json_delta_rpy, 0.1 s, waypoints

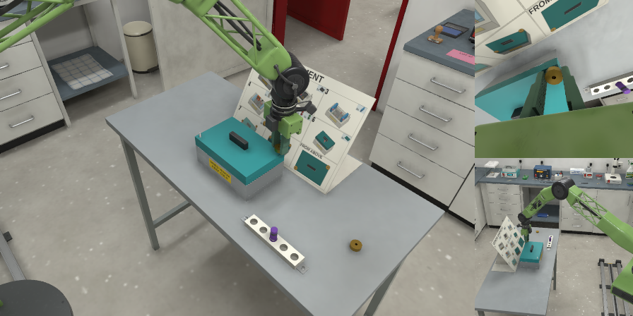R 1015 86 112, 0 0 -100, 36 -93 0, 28. Base. Camera 765 -669 818, 12 72 -68, 98 -17 -1

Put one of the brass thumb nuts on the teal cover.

{"arm": {"position": {"x": -0.8, "y": 0.0, "z": -1.6}, "grip": 0.41}, "base": {"forward": 0.0, "left": -0.1, "turn_left": 0.0}}
